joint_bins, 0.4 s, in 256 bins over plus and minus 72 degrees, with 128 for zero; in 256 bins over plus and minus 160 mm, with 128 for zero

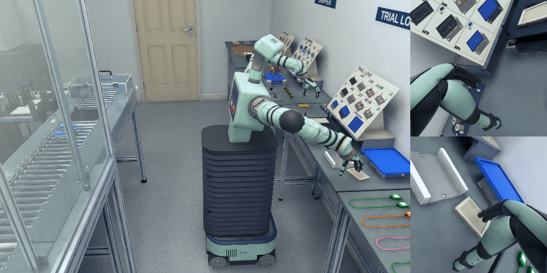R joints 44 109 -60 117 98 -26 13, 437 -414 41, 0 0 -100, 94 34 0, 81, tips 13 -7 104, 18 86 105, 3 87 105. L joints 78 99 -67 122 107 -54 28, 472 289 143, -1 0 -100, -85 53 1, 66, tips 12 0 105, 18 -79 106, 4 -78 105. Torso joints 210. Base. Camera -231 -1599 877, 1 88 -47, 100 -3 -3

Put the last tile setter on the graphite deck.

139 110 127 120 108 112 158 219 128 129 128 128 127 128 128 128 128 128 128 128 128 128 128 128 208 128 128 128 128 128 128 128 128 128 128 128 128 128
